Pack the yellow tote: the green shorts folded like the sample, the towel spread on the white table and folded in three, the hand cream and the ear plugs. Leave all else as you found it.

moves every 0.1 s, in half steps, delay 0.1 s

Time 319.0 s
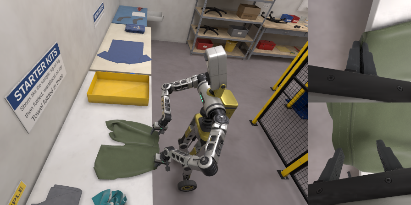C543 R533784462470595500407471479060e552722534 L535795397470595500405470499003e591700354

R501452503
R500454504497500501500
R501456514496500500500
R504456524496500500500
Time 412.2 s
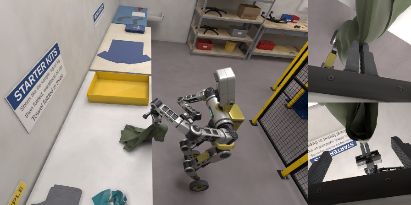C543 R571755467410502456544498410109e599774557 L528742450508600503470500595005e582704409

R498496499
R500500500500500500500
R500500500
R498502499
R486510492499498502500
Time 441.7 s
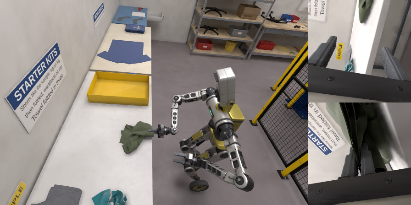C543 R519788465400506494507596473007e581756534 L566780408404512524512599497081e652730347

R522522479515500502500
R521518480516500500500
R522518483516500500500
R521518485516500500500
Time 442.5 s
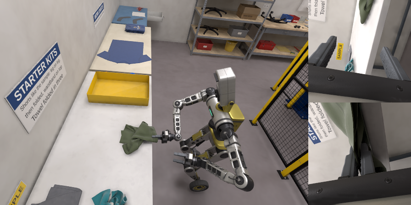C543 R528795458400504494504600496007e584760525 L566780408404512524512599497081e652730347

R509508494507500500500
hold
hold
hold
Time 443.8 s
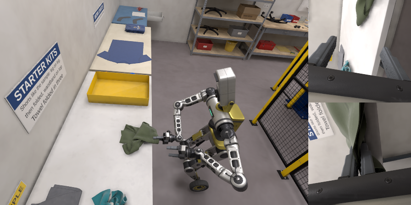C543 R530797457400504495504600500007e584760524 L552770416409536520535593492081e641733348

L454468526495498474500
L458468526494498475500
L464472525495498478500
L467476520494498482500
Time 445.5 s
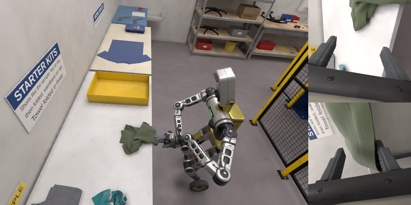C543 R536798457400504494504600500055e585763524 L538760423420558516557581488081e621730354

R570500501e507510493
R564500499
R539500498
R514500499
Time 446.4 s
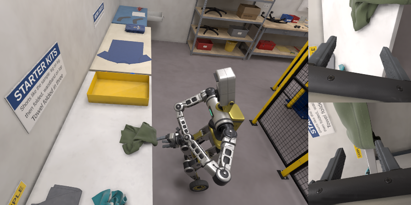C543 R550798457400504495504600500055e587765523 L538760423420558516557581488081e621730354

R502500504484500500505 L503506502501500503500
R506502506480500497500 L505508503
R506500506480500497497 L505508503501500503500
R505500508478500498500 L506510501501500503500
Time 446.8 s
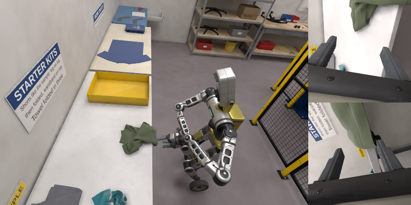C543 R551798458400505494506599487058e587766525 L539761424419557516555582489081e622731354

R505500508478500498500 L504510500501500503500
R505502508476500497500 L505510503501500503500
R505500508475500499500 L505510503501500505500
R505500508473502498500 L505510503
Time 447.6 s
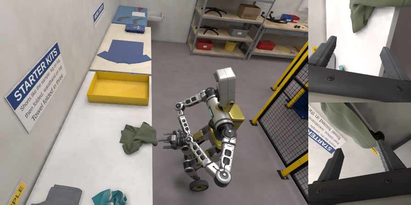C543 R553798462401507492510587451061e590770531 L542766425416551517550586490081e624734353

R506502509469500497500 L508512502500500504500
R505502510469500497500 L506512501500500504500
R505500510469500497503 L507512504501500505500
R505500510469500497500 L507512504
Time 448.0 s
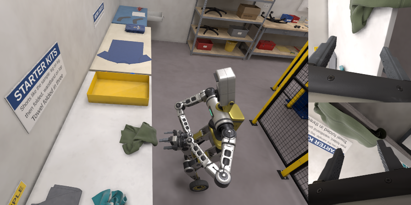C543 R554798464401508491512573432064e591772535 L543768426414548517547588490081e625736353

R506500509467500496500 L507514504501500505500
R505500510467500496500 L507514504501500505500
R505500510466500498500 L510514504501500505500
R505500510466500498500 L510512504501500505500
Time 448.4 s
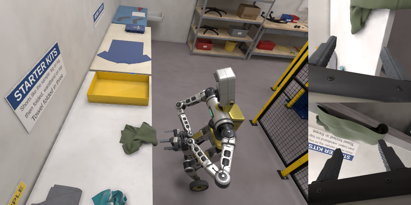C543 R556798466401508489514553417064e594774540 L545771427412545518544589491081e626738353

R505500510464500497504 L507514504501500505500
R505500510464500497500 L507514504501500505500
R505502510465500495500e507506516 L507514504501500505500
R505500510465500495500e508504514 L508514502501500505500
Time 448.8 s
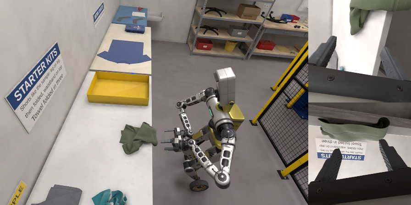C543 R557799468401508487515529406068e596776544 L546774427410541518540591492081e626740353

R505500510464502497500e511506516 L509514505501500505500
R505500510464502497500 L509514505501500505500
R505500510464500497503 L510516504501500505500
R505500510463500496500 L508514502501500505500
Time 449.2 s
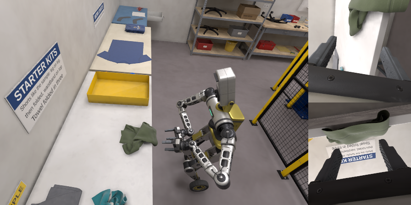C543 R558799470401508485515503401070e599778548 L548777428409537519536593493081e627743354

R504500512464502494500 L507514504501500505500
R503502514465502492500 L507514504501500505500
R503500511464502494500 L508514502501500505500
R503500511465502495500 L510514504501500505500
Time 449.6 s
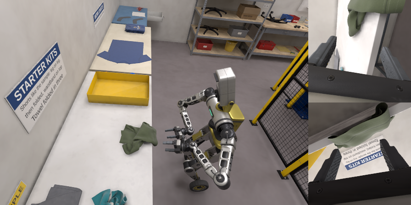C543 R559798473402508484513475404071e602779552 L550780429407533519532594494081e628745354

R503500511466502494503 L509514505501500505500
R501500514466502494500 L509514505501500505500
R500500512464502494500e507500519 L507514504501500505500
R500500512465502495500 L508514502501500505500
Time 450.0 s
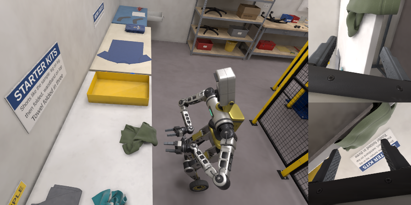C543 R559799476402509483510451414074e605780555 L551783430406529519528596495081e629748355

R497500512466502494500 L508514502501500505500
R497500512466500494500 L507512504501500505500
R499500513468500495505 L507514504501498505500
R500502512468502495500 L507514504
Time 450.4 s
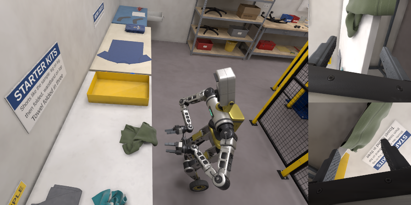C543 R559799478402510482506431428079e607780559 L553786431405524519524597496081e629751356

R497500512468502495500 L510512504500500504500
R498500511470502496500 L508512502501500505500
R497500512471502494500 L508512502501500505500
R495500511471500494500e505496515 L505512503
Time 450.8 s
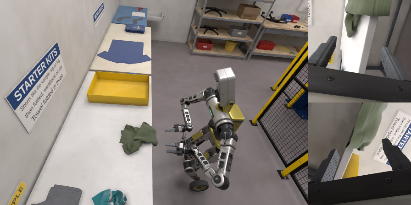C543 R558799481402510481502416446079e610781563 L555788431404521519521598496081e630754357

R495500511473500495503e503494514 L507512504501500503500e495504504
R496500510473502495500e507496511 L507510504501500505500
R496500510473502495500e510498511 L505510503501500505500
R496500510474502496496e509500512 L506512501501500503500
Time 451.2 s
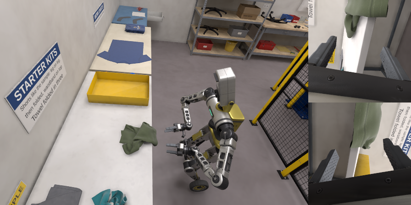C543 R557799483403510480498407465082e611780565 L556791432403518519517598497081e629755358

R496500510476502497497 L506510501501500503500
R496500510477500495500 L505508503501500505500
R496500510477500495500 L505508503
R496500510479502496500 L505510503501500503500
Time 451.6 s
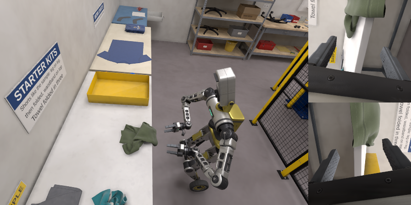C543 R556799485403510478494402482079e613780568 L557793433403515519515599497081e629757358

R498500508479502496500 L506508501501500503500
R498500508480500497500 L504508500501500503500
R498498508483500497500 L503508502501500503500
R497500505489500498500
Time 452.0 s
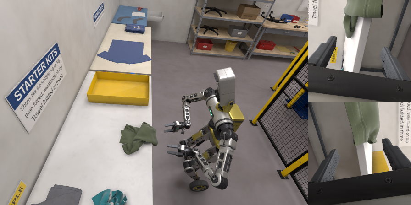C543 R556798487403509478491400496079e615780570 L558795433403513519513599498081e630759359

R499500502
hold
hold
R495516490500504504506
R489534479499506509515
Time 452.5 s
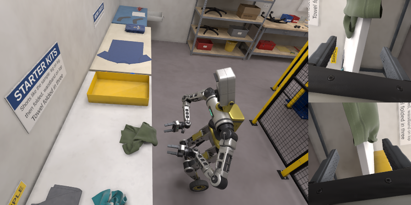C543 R555799487403509478492400498080e615781569 L558795433403513519512599498081e630759359

R484544472497506512500e495528447
R483548471496508514506e493526442
R483544471497508512500
R487538476498506511500
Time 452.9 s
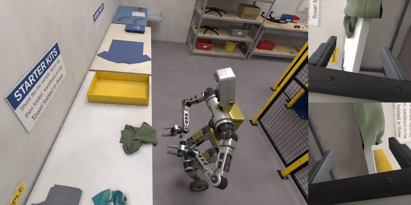C543 R552808481401499483501400500100e614786557 L558795433403513519512599498081e630759359

R494522487
hold
R500502500
hold
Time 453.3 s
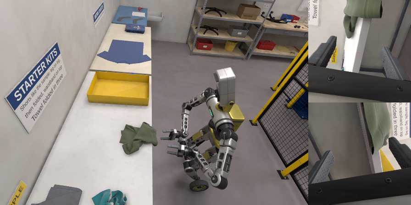C543 R551812478401495485505400501100e614788553 L558795433403513519512599498081e630759359

R499498502500500500494
R490490513500496504500
R480482525498494511492
R472476530498492515500
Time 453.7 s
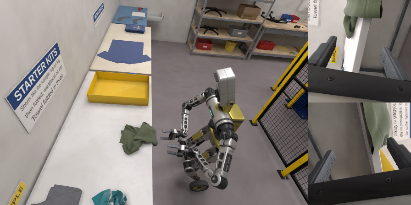C543 R549811480402493484507400501086e614786556 L558795433403513519512599498081e630759359

R467474527498490515493
R461472525498490515500
R458474519498490515494
R454478510
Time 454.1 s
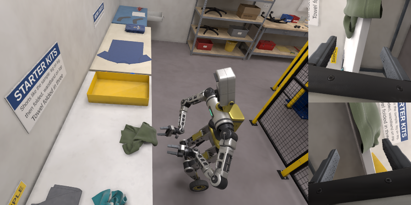C543 R542805486404482477518402504073e610782561 L558795433403513519512599498081e630759359

R453482500498498503497
R457486490
R462490486500500500500
R477496491
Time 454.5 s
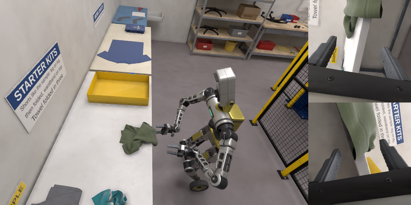C543 R532802485405479475520402506070e606780558 L558795433403513519512599498081e630759359

R493498496
Re493496500
hold
hold
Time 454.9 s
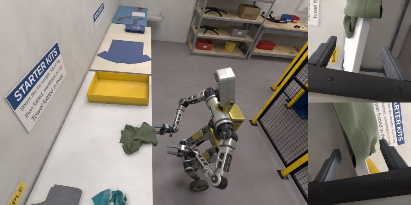C543 R531801484405479475520402505070e605780558 L558795433403513519512599498081e630759359

R499498502500500500480
R499498502500500500460
R500498500
R500498500500500500478
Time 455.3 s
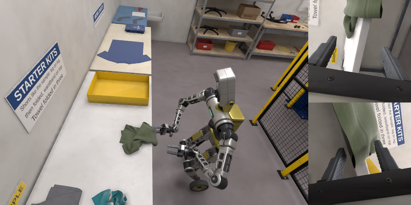C543 R530801484405479475520402505030e605779558 L558795433403513519512599498081e630759359

R500496500
R500496500500500500492
R500498500500500500492
R500498500500500500495
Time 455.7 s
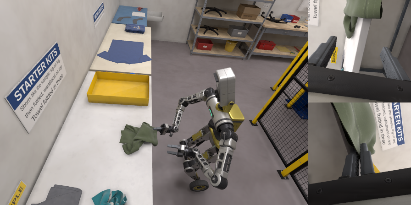C543 R530800484405479475520402505005e605779558 L558795433403513519512599498081e630759359

hold
hold
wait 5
L498508518501500505505
L494516536501500510500
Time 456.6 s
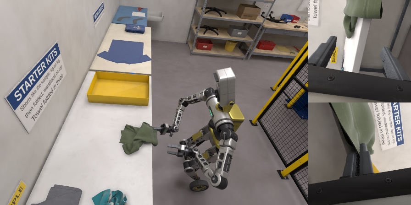C543 R531800484405479475521402505003e605779558 L558795434403512519512599498081e629761360

L490522548502500513500
L489522549503500514500
L483522551504500516500
L478520552504500516504
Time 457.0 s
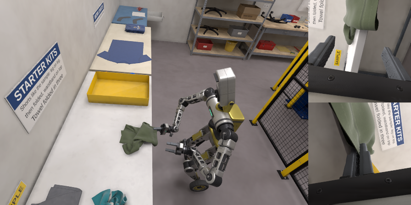C543 R531800484405479475521402505003e605779558 L556799444402502519502600500086e624771370

L472516549504500516500e471534555
L468514544504500516500
L461508537501500517500
L456504529502500515500
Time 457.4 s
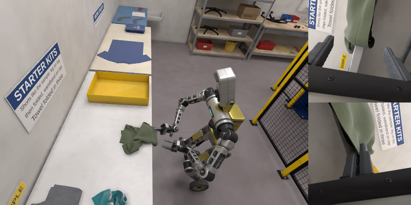C543 R531800484405479475521402505003e605779558 L549803454403489519489599503090e619778382

L453500523
L451500519
L448500515
L451500512
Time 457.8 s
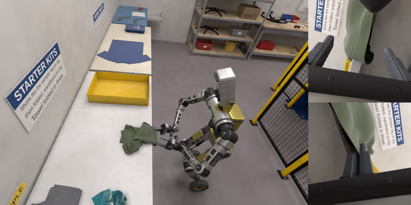C543 R531800484405479475521402505003e605779558 L539803459403483519483599503090e614779388

L454498507
L458498503
L476500501
L493500500500500500483
